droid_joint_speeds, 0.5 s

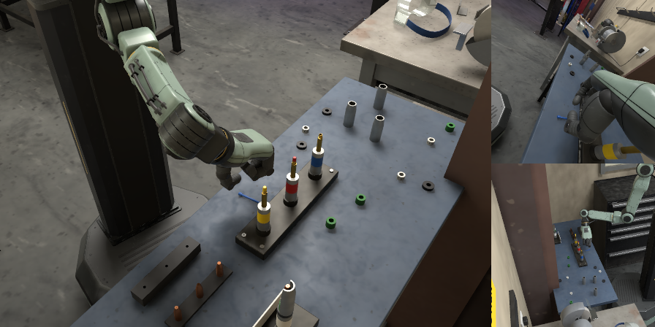R joints 12 6 87 40 -103 -100, 459 52 57, -2 6 -100, -7 100 6, 6, tips 22 38 128, 24 75 130, 8 52 89, -14 49 79. Torso joints 835. Base. Camera 1004 -349 767, -57 42 -70, 60 80 0

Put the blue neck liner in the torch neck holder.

[0.16, -0.20, 0.17, 0.16, 0.31, 0.45, 0.94, 0.000, 0.000, 0.000, 0.000, 0.000, 0.000, 0.000, 0.000, 0.000, 0.000, 0.000, 0.000, 0.000, 0.000, 0.000, 0.000]
